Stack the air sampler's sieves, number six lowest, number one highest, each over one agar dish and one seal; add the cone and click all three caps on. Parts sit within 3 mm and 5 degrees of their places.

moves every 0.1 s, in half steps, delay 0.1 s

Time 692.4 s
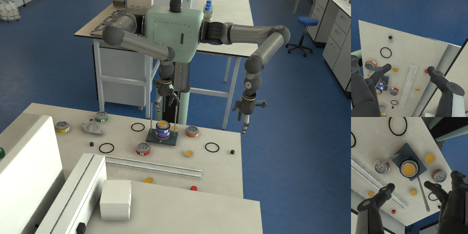C535 R501728600500600500570500571064t500458645i523595635m500540647r477595635e435626586 L593715539500600502499502400080t500549645i523398629m500452647r477397629e632623598

R480408510t500492500i500507494m500508500e475406531
R464424517t500489500i500504497m500510500r500504496
R443458521t500488500m500511500
R425494520t500487500i500501499m500512500
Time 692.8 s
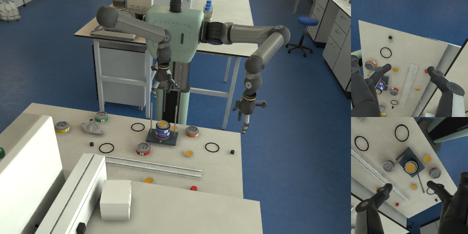C535 R491712603500600499570501571087t500447645i523603629m500552647r477599632e426611593 L593715540500600502499502400080t500549645i523398629m500452646r477397629e632623598

R413524507m500509500r500504496
R405542494r500504496
R406550487500498500500i500503497e412536530
R410552485
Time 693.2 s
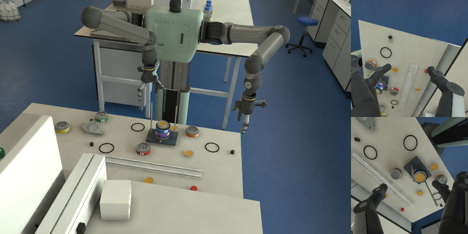C535 R473720602500600500570500571100t500440645i523599632m500558647r477599632e407617599 L593715539500600502499502400080t500549645i523398629m500452647r477397629e632623598

R409556489i500504496
R407558495
R408558504
R410558513500500503500r500504496
